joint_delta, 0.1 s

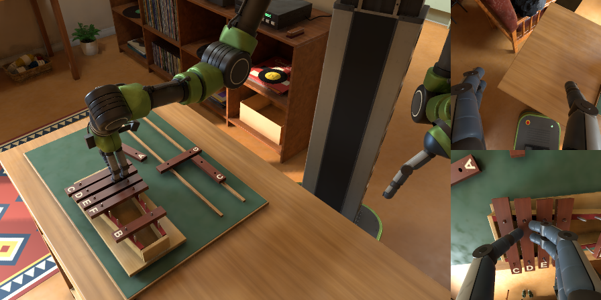R joints 14 32 70 -39 -103 -93, 615 -421 92, 1 4 -100, 34 94 4, 8, tips 0 -12 144, 12 13 147, -12 13 147. L joints 20 -4 137 49 -103 88, 491 260 236, 59 6 -81, 10 -100 0, 126, tips 0 75 145, 12 -74 147, -12 -74 147. Torso joints 643. Base. Camera 1075 168 752, -66 -38 -65, -50 86 0

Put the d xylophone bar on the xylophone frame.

R498478569492479490505t500494500i500504499m500503499 L500499501500500500500 B500500500
